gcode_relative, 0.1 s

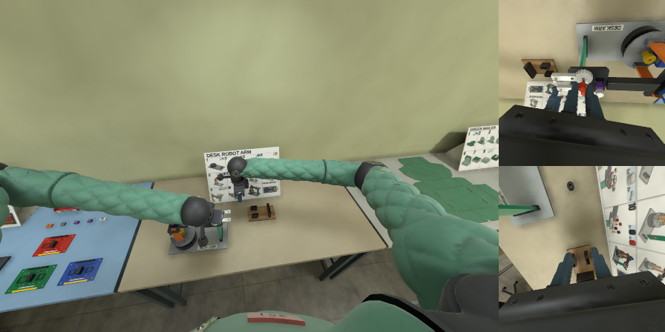R 654 -33 147, 0 0 -100, 100 -4 0, 35. L 510 82 223, 40 -12 -91, 30 95 0, 14. Base. Camera 147 -10 843, 72 -10 -69, -14 -99 0

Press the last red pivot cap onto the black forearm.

T2 G91 G1 X0.1 Y0.6 Z-0.7 A0.0 B0.0 C0.0 S0.2
